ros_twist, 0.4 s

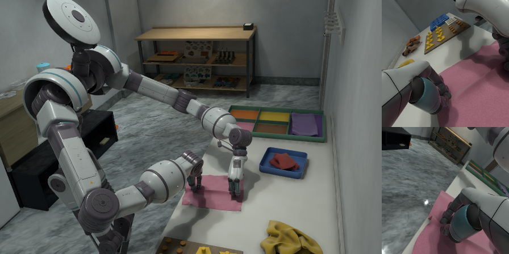R 520 -15 20, 0 -1 -100, 0 100 -1, 0, tips 23 53 151, 30 70 154, 6 66 152. L 709 -14 20, 0 1 -100, -2 100 1, 0, tips 21 -58 150, 31 -66 153, 6 -65 152. Base. Camera 842 -1306 1024, -21 87 -45, 98 20 -7

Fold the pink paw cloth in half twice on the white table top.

right_twist: {linear: {x: 0.000, y: 0.006, z: 0.018}, angular: {x: 0.00, y: 0.00, z: 0.00}}
right_gripper: {position: 0.014}
right_thumb: {thumb_x: -0.006, thumb_y: -0.072, thumb_z: 0.023}
right_index: {index_x: 0.001, index_y: 0.048, index_z: 0.013}
right_middle: {middle_x: -0.001, middle_y: 0.029, middle_z: 0.008}
left_twist: {linear: {x: -0.002, y: 0.007, z: 0.018}, angular: {x: 0.00, y: 0.00, z: 0.00}}
left_gripper: {position: 0.010}
left_thumb: {thumb_x: -0.007, thumb_y: 0.068, thumb_z: 0.021}
left_index: {index_x: 0.002, index_y: -0.047, index_z: 0.015}
left_middle: {middle_x: 0.000, middle_y: -0.026, middle_z: 0.008}
cmd_vel: {linear: {x: 0.000, y: 0.000}, angular: {z: 0.000}}
